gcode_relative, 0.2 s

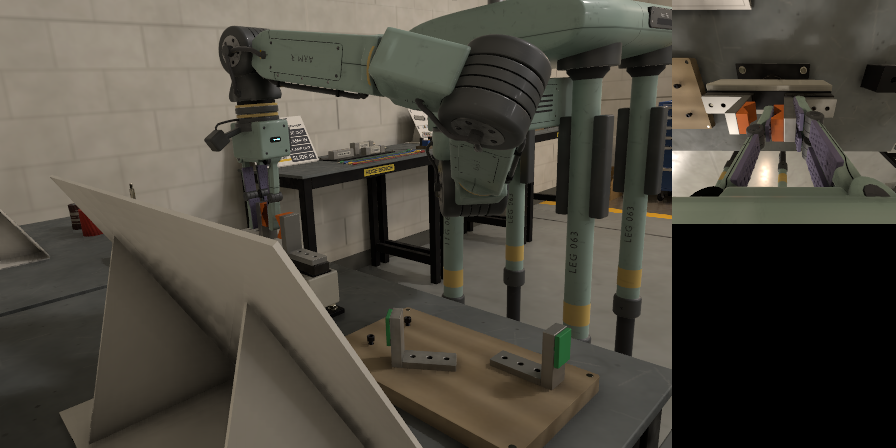R 572 -126 152, 0 0 -100, 4 -100 0, 23. Base. Camera 934 523 315, -59 -77 -24, -78 62 -7

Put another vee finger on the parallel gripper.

G91 G1 X-0.4 Y-1.0 Z-1.1 A0.0 B0.0 C0.0 S11.0
